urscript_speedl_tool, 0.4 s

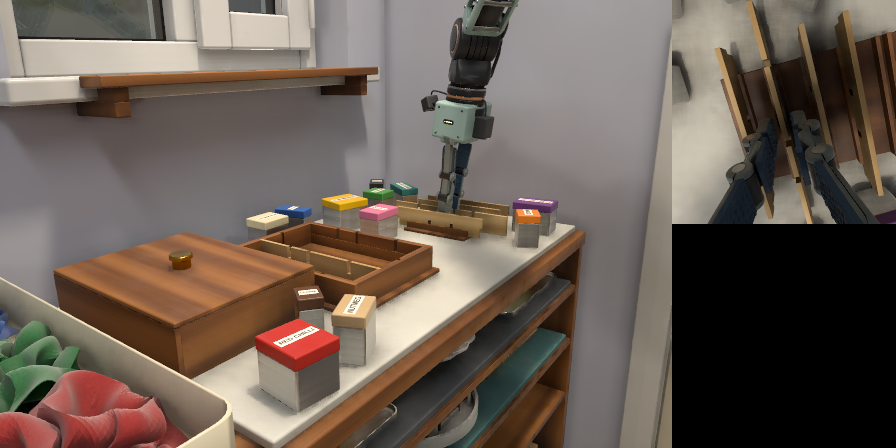R 196 241 966, -10 99 9, 64 0 77, 17. Camera 1080, -1 27 96, 100 3 0

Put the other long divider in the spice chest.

speedl(in_tool([-0.001, -0.001, 0.008, 0.00, 0.00, 0.00]), a=5)
rq_move(224)
